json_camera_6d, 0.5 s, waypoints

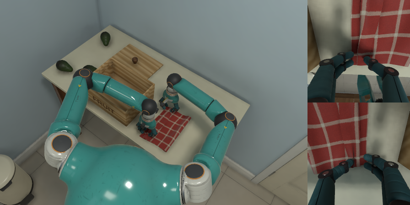R 81 30 1330, -7 56 83, -80 -52 29, 23, tips 0 -21 145, 12 19 146, -12 19 146. L -36 151 1241, -6 56 82, 80 52 -29, 23, tips 0 20 146, 12 -20 147, -12 -20 147. Base. Camera 1135, 6 -57 -82
{"right": {"position": [0.081, 0.030, 1.330], "rotation": [-0.595, 0.643, -0.483, -0.801, -0.523, 0.290], "gripper": 0.023, "thumb": [0.000, -0.021, 0.145], "index": [0.012, 0.019, 0.146], "middle": [-0.012, 0.019, 0.146]}, "left": {"position": [-0.036, 0.151, 1.241], "rotation": [0.597, -0.640, 0.483, 0.800, 0.523, -0.295], "gripper": 0.023, "thumb": [0.000, 0.020, 0.146], "index": [0.012, -0.020, 0.147], "middle": [-0.012, -0.020, 0.147]}, "base": [0.000, 0.000, 0.000]}

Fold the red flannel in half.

{"right": {"position": [0.108, 0.050, 1.320], "rotation": [-0.595, 0.642, -0.483, -0.797, -0.547, 0.255], "gripper": 0.023, "thumb": [0.000, -0.021, 0.145], "index": [0.012, 0.020, 0.146], "middle": [-0.012, 0.020, 0.146]}, "left": {"position": [-0.007, 0.170, 1.232], "rotation": [0.597, -0.638, 0.487, 0.796, 0.547, -0.261], "gripper": 0.024, "thumb": [0.000, 0.021, 0.146], "index": [0.012, -0.020, 0.147], "middle": [-0.012, -0.020, 0.147]}, "base": [0.000, 0.000, 0.000]}
